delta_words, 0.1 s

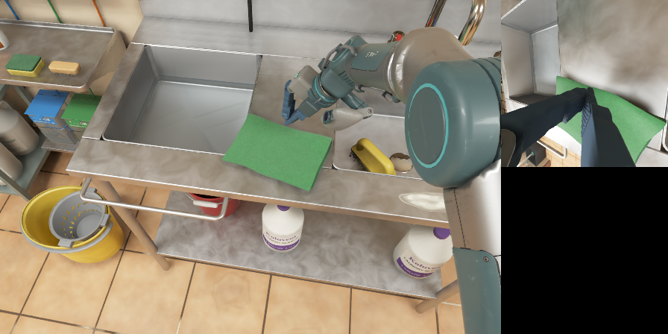R 61 686 568, -44 86 25, 75 51 -43, 0. Camera 1623, -4 85 53, 100 4 0

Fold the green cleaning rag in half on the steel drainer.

R right 46 near 26 tipaway 0 open 1
